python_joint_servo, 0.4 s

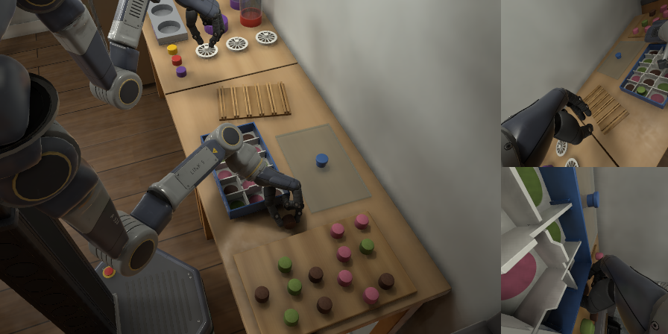R joints -29 14 -11 69 -53 -81 33, 474 -131 19, -1 -71 -71, 100 -2 0, 13, tips 15 28 125, 15 67 125, 6 44 72, -9 40 63, -21 40 57. L joints 19 19 22 117 27 -112 -45, 399 325 211, 0 0 -100, -94 33 0, 13, tips 15 -33 124, 24 -61 126, 6 -61 126, -10 -40 66, -22 -39 59. Torso joints 727. Base. Camera 249 -578 852, 18 59 -79, 96 -29 0
right.servo_j([-0.506, 0.250, -0.200, 1.209, -0.932, -1.417, 0.577])
right.gripper.move(0.013)
right.move_thumb(0.015, 0.028, 0.125)
right.move_index(0.015, 0.067, 0.125)
right.move_middle(0.006, 0.044, 0.072)
right.move_ring(-0.009, 0.040, 0.063)
right.move_little(-0.021, 0.040, 0.057)
left.servo_j([0.326, 0.329, 0.381, 2.038, 0.466, -1.958, -0.786])
left.gripper.move(0.013)
left.move_thumb(0.015, -0.033, 0.124)
left.move_index(0.024, -0.061, 0.126)
left.move_middle(0.006, -0.061, 0.126)
left.move_ring(-0.010, -0.040, 0.066)
left.move_little(-0.022, -0.039, 0.059)
torso.move(0.727)
base.move(0.000, 0.000, 0.000)

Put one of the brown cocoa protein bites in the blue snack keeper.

right.servo_j([-0.492, 0.233, -0.188, 1.313, -0.899, -1.432, 0.516])
right.gripper.move(0.000)
right.move_thumb(0.016, 0.036, 0.123)
right.move_index(0.016, 0.058, 0.124)
right.move_middle(0.006, 0.044, 0.067)
right.move_ring(-0.009, 0.040, 0.060)
right.move_little(-0.020, 0.041, 0.055)
left.move_index(0.024, -0.060, 0.126)
left.move_middle(0.006, -0.061, 0.125)
